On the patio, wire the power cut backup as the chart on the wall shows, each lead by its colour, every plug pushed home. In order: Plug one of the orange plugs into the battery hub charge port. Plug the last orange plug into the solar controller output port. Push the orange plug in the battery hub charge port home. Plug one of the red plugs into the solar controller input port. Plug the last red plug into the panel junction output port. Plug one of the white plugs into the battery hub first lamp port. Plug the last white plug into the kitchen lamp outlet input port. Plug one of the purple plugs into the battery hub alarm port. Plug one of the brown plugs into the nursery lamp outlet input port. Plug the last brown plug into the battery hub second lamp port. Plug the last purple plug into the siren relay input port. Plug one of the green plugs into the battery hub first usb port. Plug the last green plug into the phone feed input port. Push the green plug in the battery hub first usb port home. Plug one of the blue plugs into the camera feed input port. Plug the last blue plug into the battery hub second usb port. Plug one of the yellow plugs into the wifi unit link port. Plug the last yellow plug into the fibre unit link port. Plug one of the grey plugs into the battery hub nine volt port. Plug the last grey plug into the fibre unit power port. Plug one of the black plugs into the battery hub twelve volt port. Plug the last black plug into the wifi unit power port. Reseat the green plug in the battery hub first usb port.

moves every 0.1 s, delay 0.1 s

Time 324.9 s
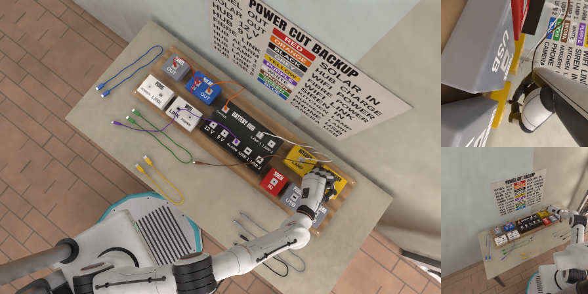C581 R606801266588542521478498598000t521556654i526580658m510564589r486561580l468560572e479707203

hold
hold
hold
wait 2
R499509498
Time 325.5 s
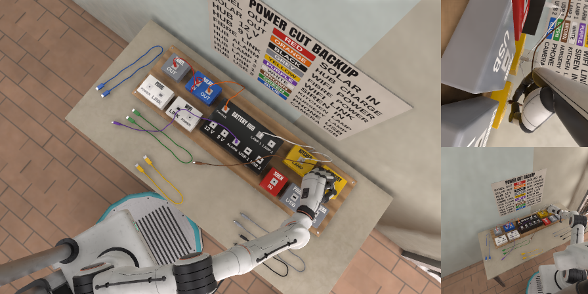C581 R606801266588542521478498598000t521556654i526580658m510564589r486561580l468560572e479707203

R499509497
hold
R499507498
R499507498
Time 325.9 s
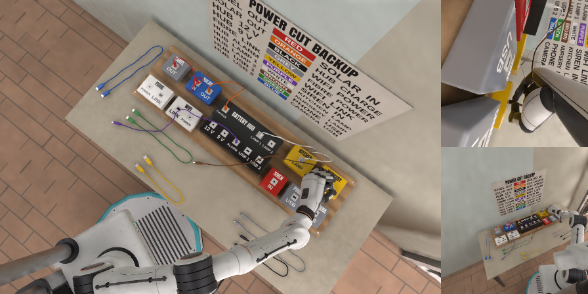C581 R606802265588543521478498598000t522556654i526580658m510564589r486561580l468560572e480707203

R499508498
hold
R499509498
hold
R499510498
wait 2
R500501500500500500500t505513493i503485491
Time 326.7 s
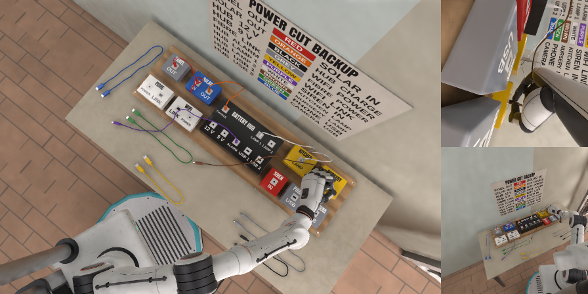C581 R606802265588542521478498598000t521556654i526580658m510564589r486561580l468560572e480708203

Rt504505496i501493494m499499505r500499502l501498503
Rt503494501i499504498m499497511r500498506l502495506
Rt502489502i498509499m500499510r500497507l501497510
Rt501488502i498510500m500500506l501499508
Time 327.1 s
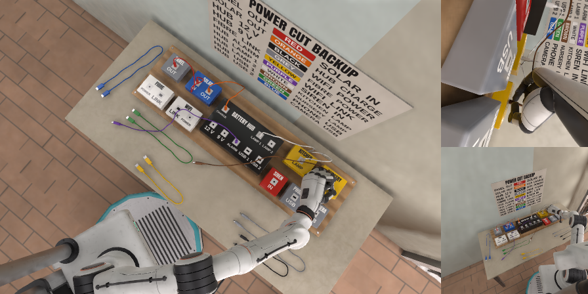C581 R606802265588542521478498598000t523554653i526580656m509562595r486560583l469557575e480708203

Rt500493500i499506501m500500503r500500503
Rt500498499m500500503r500500503l501500503
Rm500500503r500500503
R499501499t500501500i500499500m500500503r500500503
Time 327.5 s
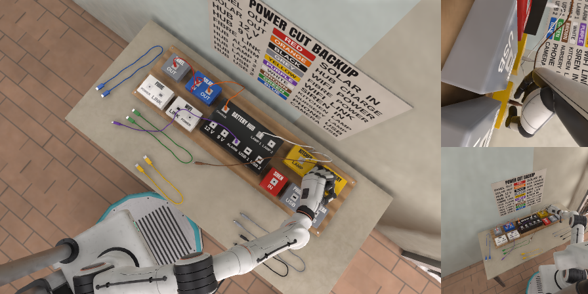C581 R606802265588542521478498598011t524543655i525590657m509561602r486558589l470556584e480708203

R498504498m500500503r500500503
R497504497
R496501497499500501500r500499502
R495497497
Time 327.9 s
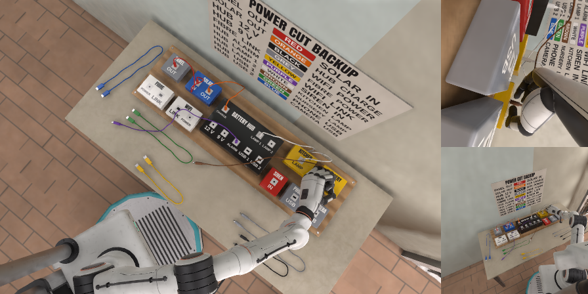C581 R605803265588542521478498598010t524544655i525589657m509561605r486558593l470555585e480708202

R492497497500500500500r500499501
R491498496
R489497496
R488494496
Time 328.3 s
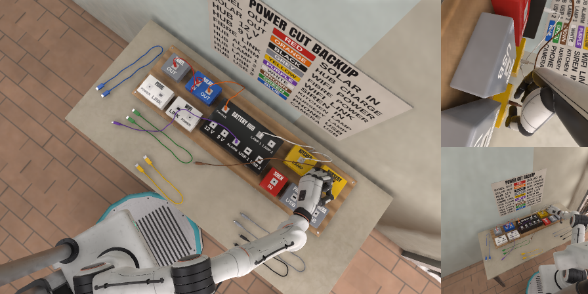C581 R602802263588543521478498598010t524544655i525589657m509561605r486557594l470555585e478704202

R487491496
R488492496
R493496497
hold
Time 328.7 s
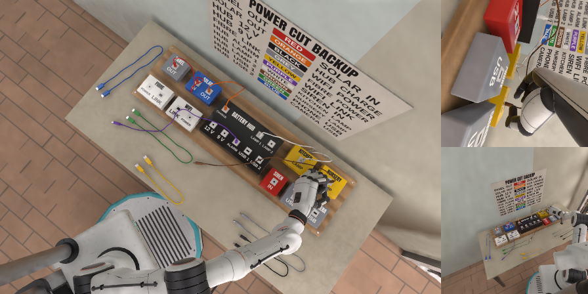C581 R597798262588543521478498598010t524544655i525589657m509561605r486557594l470555585e475698201

hold
hold
R496497498500501501500i500499500
R492493495501501502500t500503499i500496499m500500498r500500498l500500498
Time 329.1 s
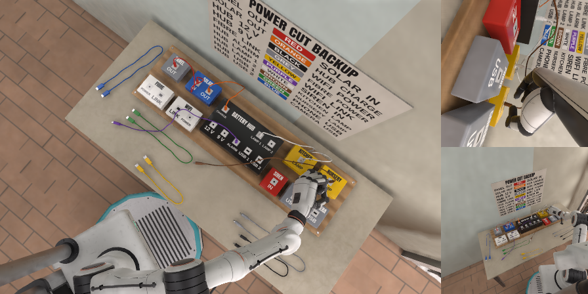C581 R597798261588543520478498598010t524544655i525589657m509561605r486557594l470555585e475698201

R487487492502501503500t500501499i500498499m500501500r500500499l500500499
R483484488502502505500t501504499i501496498m500500498r500500498l500500498
R477479485502503506500t500500501i500501500m499500501r500500501l500500501
R473477483503503508500t500499501
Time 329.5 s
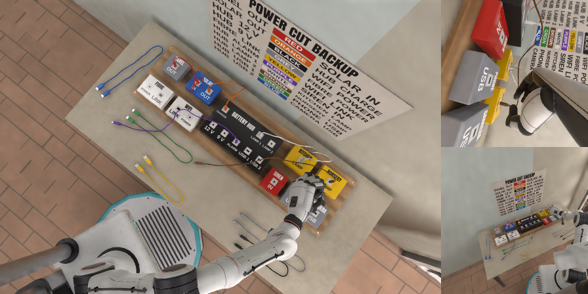C581 R590792257586547519481494598005t525547654i525586655m509562604r486557592l470556583e470691199

R469479486504503509500
R467483491504502510500
R462489498504501511500
R460495503504501512500
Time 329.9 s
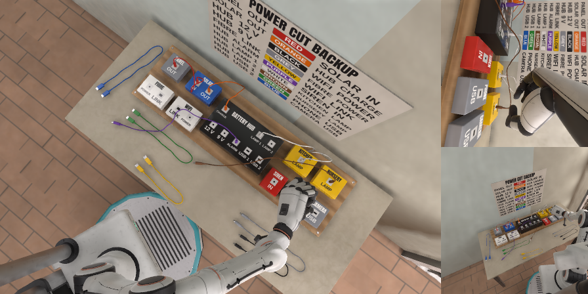C581 R576783252580557520486486598008t525546655i525588656m508561605r486557594l470555584e459679195

R461499506503501512500
R462499506503500512500
R462499507503500513500
R460500507504500514500
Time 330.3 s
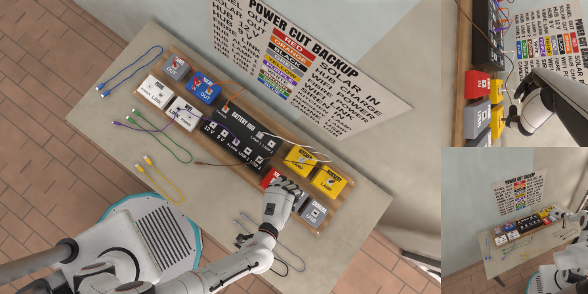C581 R559782255569569522490479597008t525546655i525588656m508561605r486557594l470555584e450672194

R459501508504500513500
R459502509503500513500
R459501508502500513500
R459501507502500514500
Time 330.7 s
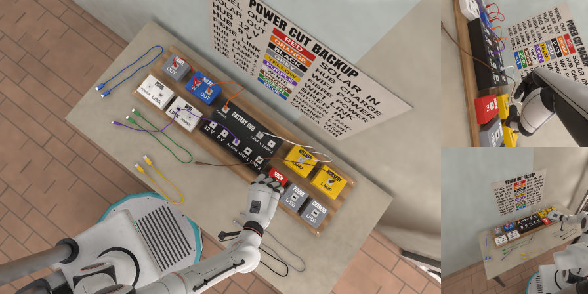C581 R541783258555579525495473596008t525546655i525588656m508561605r486557594l470556584e441667194

R461501507502500513500
R464501507502500512500
R463501507502500512500
R460501507502500513500
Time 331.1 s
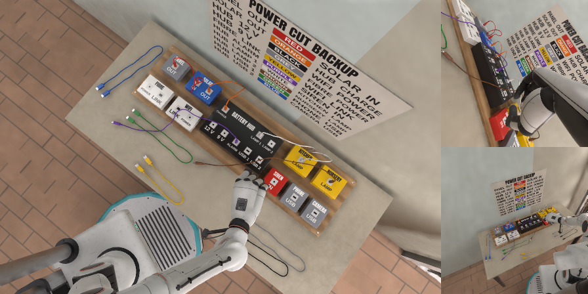C581 R524783261541587527501469595008t525546655i525588656m508561605r486557594l470556584e433663193

R460501507501500513500
R460501507501500513500
R464504507500499512500
R468508508500499512500
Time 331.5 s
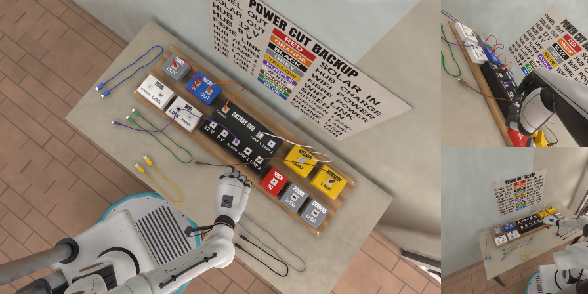C581 R506783264524593529508469595008t525546655i525588656m508561605r486557594l470556584e425660192

R470513511499499513500
R470518513498499515500
R471524515497498515500
R472528516497498515500
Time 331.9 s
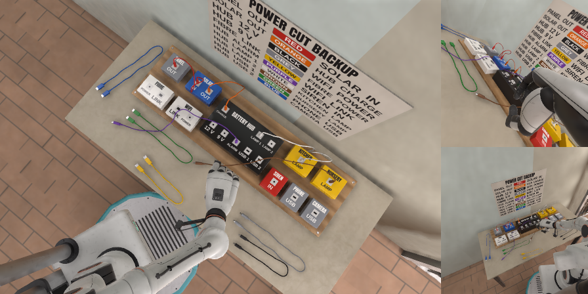C581 R491789269505596526512473596008t525546655i525588656m508561605r486557594l470556584e424660194

R473528517497498515500
R474527517496498515500
R477523515496499512500
R481520512497499510500
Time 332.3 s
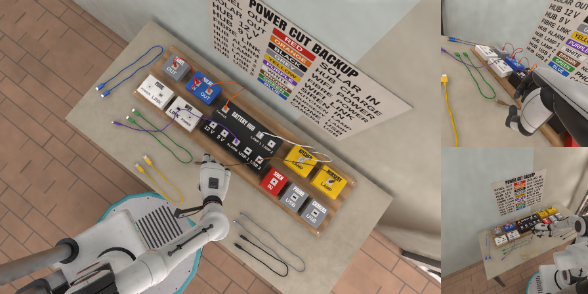C581 R479801276483596520514483597008t525546655i525588656m508561605r486557594l470556584e433664201

R487514507498499507500
R492510505499499505500
R496505502
R499503500500500500500
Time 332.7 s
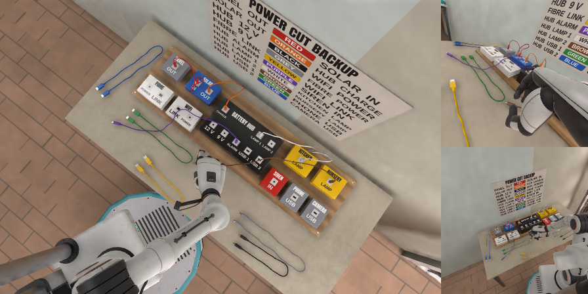C581 R473806279473595516514487598008t525546655i525588656m508561605r486557594l470556584e438667206

hold
R500501500
Rt500501500
R500502500i500499500
R500504501
R500507503
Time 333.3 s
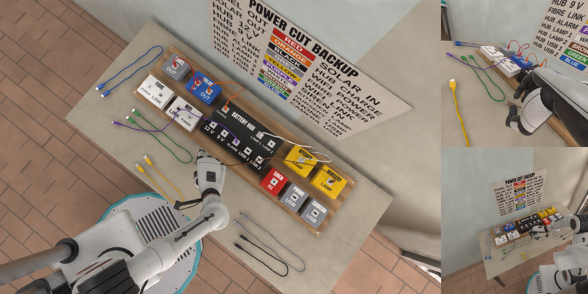C581 R473806280473595516515487598007t525546655i525587656m508561605r486557594l470556584e438668207

R501509504500499500500
R502510504
R502511505
R502513505500499500500
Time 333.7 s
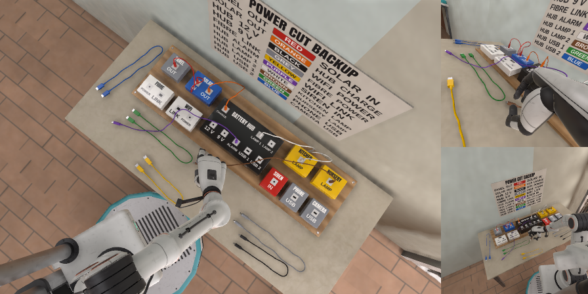C581 R474810281473595516514488598007t525546655i525587656m508561605r486557594l470555584e441670209

R502513506
R502513506501499499500
R501512505
R502510504
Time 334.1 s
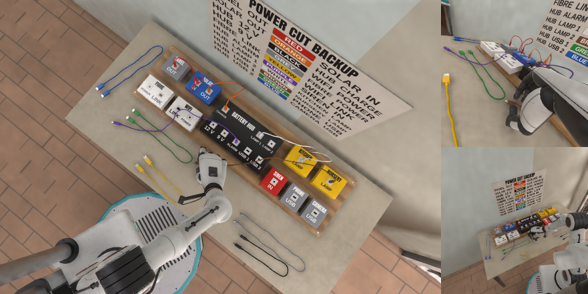C581 R474815284473595516512487598007t525546655i525587656m508561605r486557594l470556584e445673212

R502508504500499500500
R501505503
R500504501
hold
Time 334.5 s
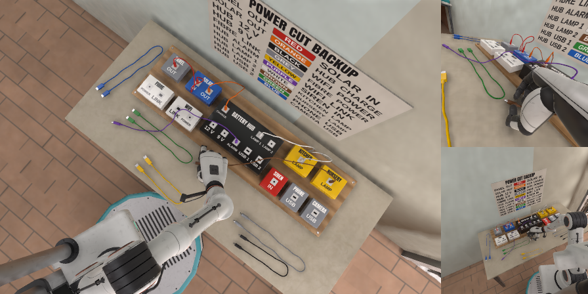C581 R475818286473595515511487599007t525546655i525587656m508561605r486557594l470556584e448675214

hold
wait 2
R500502500
hold
R500503500
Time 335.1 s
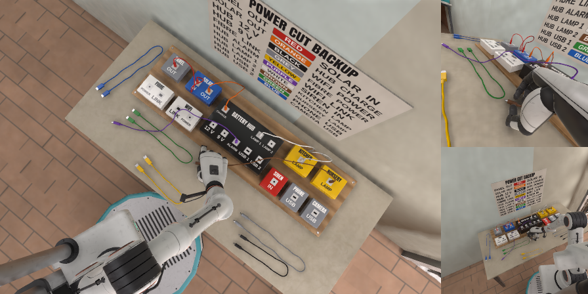C581 R475818286473595515511487599007t525546655i525587656m508561605r486557594l470556584e448676214

hold
R500503499
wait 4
Rt499499501
hold
Rt499498501
hold
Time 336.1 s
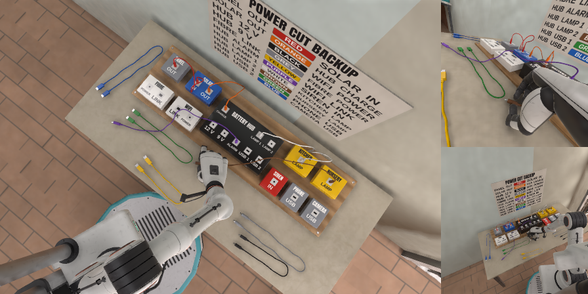C581 R475819286473595515511487599006t525547654i525587656m508561605r486557594l470555584e448676215

Rt498498501
Rt499504500i500495500
hold
R500502500
Rt500503500i501495500
Ri501495500m500501501
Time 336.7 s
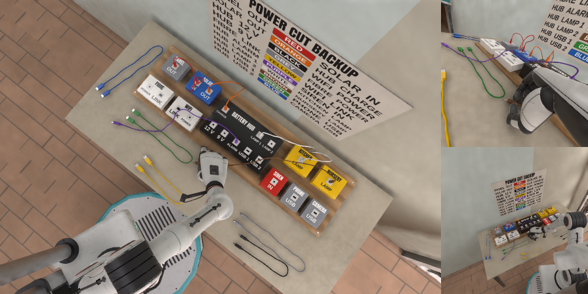C581 R475819286473595515511487599000t524551654i525583657m508561605r486557594l470555584e448676215

Rt500502501i500495500
Rt500499500i500499499
Rt500502499i500497498m500500498r500500498l500500498
Rt501504497i501495496m500500495r500500496l501500496
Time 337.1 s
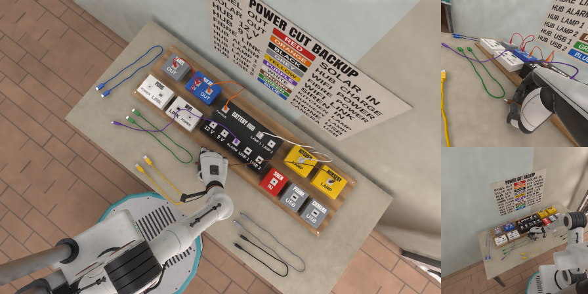C581 R475819286473595515511487599000t524552654i526580657m509562605r486557594l470555584e448676215

Rt501505498i501494497r500500496l501501496
Rt501506498i501494498m500500495r500500496l501501496
Rm500500496r500500496l501501496
R500502500m500500496r500501496
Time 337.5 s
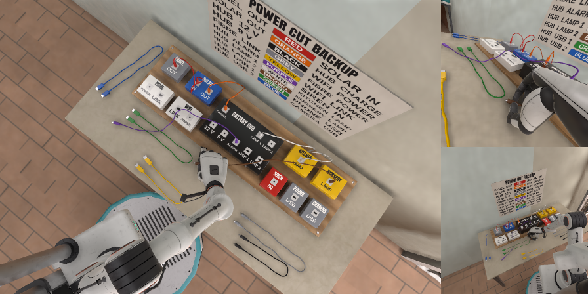C581 R475819286473595515511487599000t525552654i526579656m509562599r486557588l470556579e448676215

R499503500t500507497i501494497m500500496r500501496l500501497
Rt500506498m500500496r500501496l500501497
Rm500500496r500501496l500501497
Rm500500496l500501497
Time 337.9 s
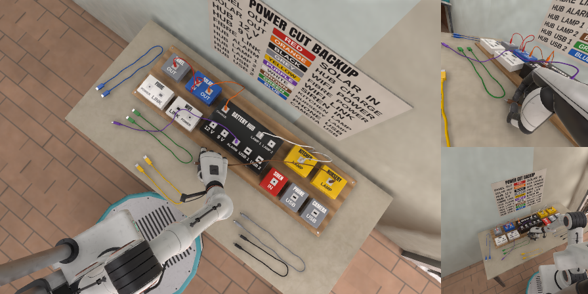C581 R475819286473595515511487599000t525553654i526579657m509562594r486558583l470558575e448676215

R500502499m500501497r499502498
hold
Rm500502498r499502498l500501499
hold
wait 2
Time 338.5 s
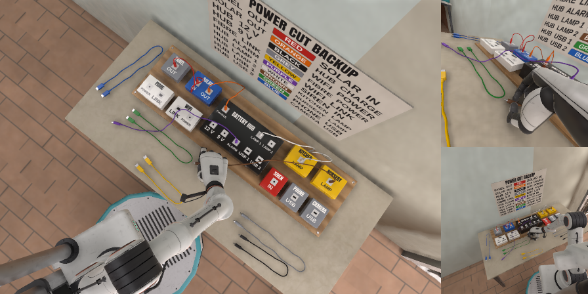C581 R475819286473595515511487599000t525553654i526579657m509564589r486560579l469560572e448676215

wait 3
R500500500t500507497i501493497r500501500
R500498500t501508497
R499495500i501492496
R499493500
R499491499
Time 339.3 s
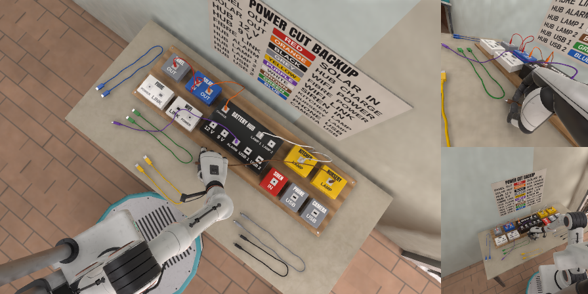C581 R475817286473595515511487599000t524553654i526579657m509564589r486561580l469560572e448675214

R500490499
R500489499
R500488499
R500487499
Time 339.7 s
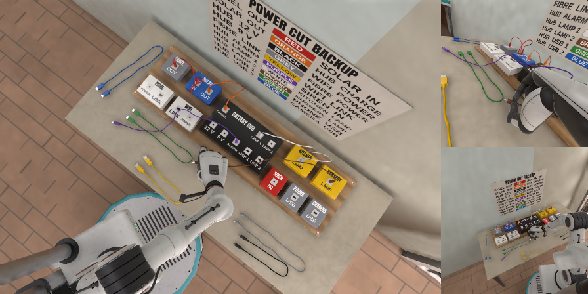C581 R475813286473595515511487599000t524553654i526579657m509564589r486561580l469560572e445673212

R499488499
R499489500
R499491500
R500496500
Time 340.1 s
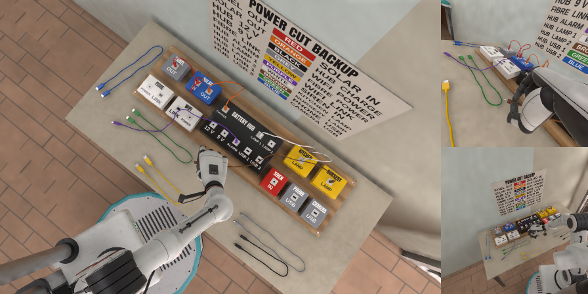C581 R475807285473595515511487599000t524553654i526579657m509564589r486561580l469560572e441670210

hold
hold
hold
R501497499501500499500
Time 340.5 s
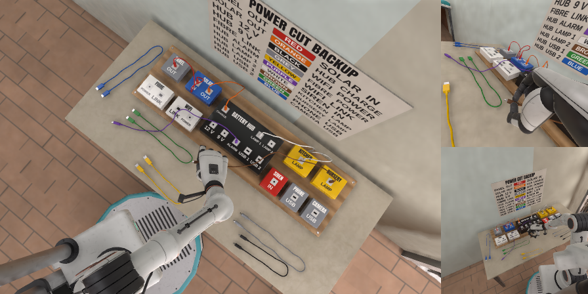C581 R475805286473595515511487599000t524553654i526579657m509564589r486561580l469560572e440669210

R503492498502499498500
R505483497503498496500
R507475496505498493500
R509469495506497491500
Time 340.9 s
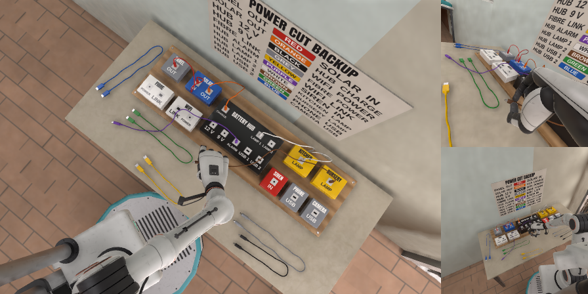C581 R477800285477596518508483598000t524553654i526579657m509564589r486561580l469560572e438668207

R511467494506497491500
R512466494506497491500
R512466494506496491500
R511468494505496490500t501508496
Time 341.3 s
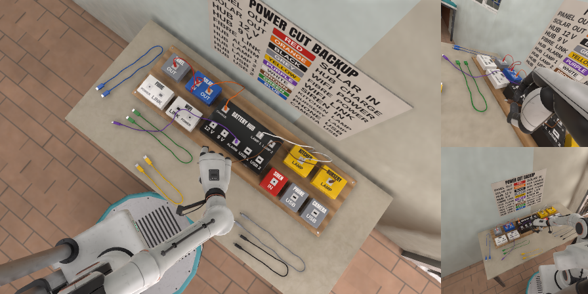C581 R482785283490596527501473596000t524553654i526579657m509564589r486561580l469560572e429662200

R511469494505497490500
R513470496505497490500
R516471498505496490500
R519474500505496490500
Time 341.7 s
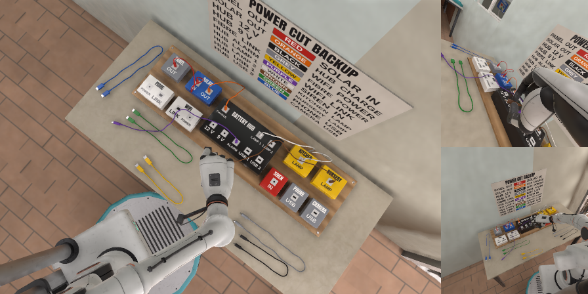C581 R489770281504594534491466594000t524553654i526579657m509564589r486561580l469560572e421659195

R522474502504496490500
R524475502504496490500
R524475502504496490500
R523477502504497490500
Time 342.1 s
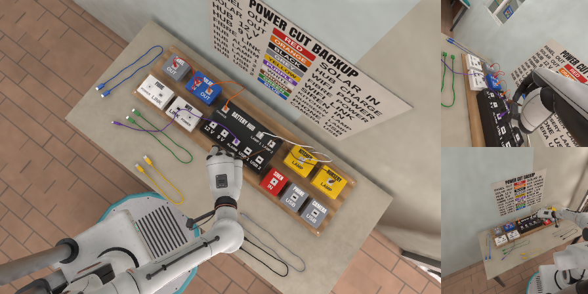C581 R499758282516590541480462590000t524553654i526579657m509564589r486561580l469560572e419659193

R522478502503497490500
R522478501503496490500
R523476501504496489500
R523476501504496489500
